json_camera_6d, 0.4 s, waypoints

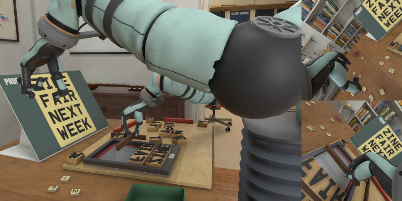R -60 106 734, -1 99 17, -98 -4 20, 3, tips 14 31 104, 18 47 105, 3 45 105. L -197 -1 426, 1 98 17, 96 4 -28, 27, tips 13 -12 90, 13 -67 92, 5 -37 62. Base. Camera 313, 0 -99 -17
{"right": {"position": [-0.060, 0.106, 0.734], "rotation": [-0.204, 0.161, -0.966, -0.979, -0.043, 0.200], "gripper": 0.003, "thumb": [0.014, 0.031, 0.104], "index": [0.018, 0.047, 0.105], "middle": [0.003, 0.045, 0.105]}, "left": {"position": [-0.197, -0.001, 0.426], "rotation": [0.283, -0.168, 0.944, 0.959, 0.039, -0.281], "gripper": 0.027, "thumb": [0.013, -0.012, 0.090], "index": [0.013, -0.067, 0.092], "middle": [0.005, -0.037, 0.062]}, "base": [0.000, 0.000, 0.000]}

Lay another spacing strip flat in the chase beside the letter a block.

{"right": {"position": [-0.059, 0.116, 0.733], "rotation": [-0.204, 0.163, -0.965, -0.979, -0.034, 0.201], "gripper": 0.000, "thumb": [0.014, 0.044, 0.099], "index": [0.017, 0.040, 0.102], "middle": [0.004, 0.039, 0.101]}, "left": {"position": [-0.198, -0.001, 0.425], "rotation": [0.286, -0.164, 0.944, 0.958, 0.049, -0.282], "gripper": 0.028, "thumb": [0.013, -0.012, 0.090], "index": [0.013, -0.067, 0.091], "middle": [0.005, -0.037, 0.062]}, "base": [0.000, 0.000, 0.000]}
